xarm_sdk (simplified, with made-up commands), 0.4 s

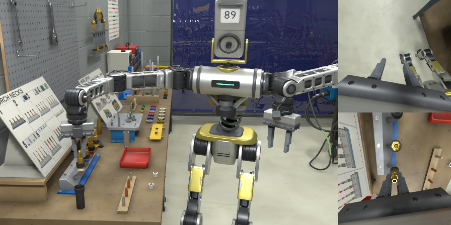R 542 -451 134, 0 0 -100, -50 86 0, 17. L 375 223 183, 0 0 -100, -46 -89 0, 47. Base. Camera 1493 156 618, -92 -27 -29, -28 96 1
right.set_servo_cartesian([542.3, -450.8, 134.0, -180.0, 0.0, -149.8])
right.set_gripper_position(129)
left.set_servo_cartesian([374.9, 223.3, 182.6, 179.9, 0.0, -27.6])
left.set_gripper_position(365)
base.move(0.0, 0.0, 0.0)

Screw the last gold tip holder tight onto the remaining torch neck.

right.set_servo_cartesian([542.3, -450.8, 134.2, -179.9, 0.0, -150.6])
right.set_gripper_position(260)
left.set_servo_cartesian([374.8, 223.4, 182.5, 179.9, 0.0, -27.6])
